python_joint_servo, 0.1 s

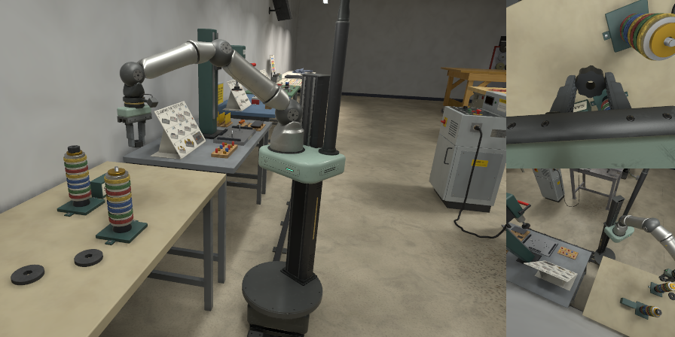R joints 29 47 34 66 -26 73 72, 672 -121 280, 1 0 -100, 93 36 1, 38. Torso joints 588. Base. Camera 1170 996 601, -65 -69 -33, -74 67 3
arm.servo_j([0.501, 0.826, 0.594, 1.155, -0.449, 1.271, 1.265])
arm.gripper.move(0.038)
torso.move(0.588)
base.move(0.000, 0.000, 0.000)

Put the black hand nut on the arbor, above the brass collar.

arm.servo_j([0.474, 0.860, 0.616, 1.082, -0.478, 1.299, 1.127])
arm.gripper.move(0.000)
